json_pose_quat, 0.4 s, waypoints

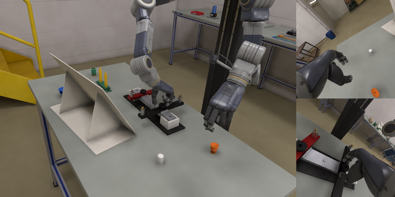R 381 69 80, 0 0 -100, -99 11 0, 37, tips 15 21 124, 24 73 125, 6 73 125, -10 41 66, -21 39 60. L 422 398 195, 0 0 -100, -97 -24 0, 44, tips 15 -17 124, 23 -76 126, 6 -76 125, -10 -40 66, -21 -39 59. Base. Camera 962 792 635, -50 -71 -50, -83 55 5
{"right": {"position": [0.381, 0.069, 0.080], "rotation": [0.001, -0.668, 0.744, 0.001], "gripper": 0.037, "thumb": [0.015, 0.021, 0.124], "index": [0.024, 0.073, 0.125], "middle": [0.006, 0.073, 0.125], "ring": [-0.010, 0.041, 0.066], "little": [-0.021, 0.039, 0.060]}, "left": {"position": [0.422, 0.398, 0.195], "rotation": [0.001, 0.788, -0.616, 0.000], "gripper": 0.044, "thumb": [0.015, -0.017, 0.124], "index": [0.023, -0.076, 0.126], "middle": [0.006, -0.076, 0.125], "ring": [-0.010, -0.040, 0.066], "little": [-0.021, -0.039, 0.059]}, "base": [0.000, 0.000, 0.000]}

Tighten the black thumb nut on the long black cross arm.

{"right": {"position": [0.380, 0.074, 0.081], "rotation": [-0.001, -0.922, 0.387, 0.002], "thumb": [0.016, 0.021, 0.124]}, "left": {"position": [0.421, 0.399, 0.195], "gripper": 0.045, "thumb": [0.015, -0.018, 0.124], "index": [0.024, -0.077, 0.126], "middle": [0.006, -0.077, 0.125], "little": [-0.021, -0.039, 0.058]}}
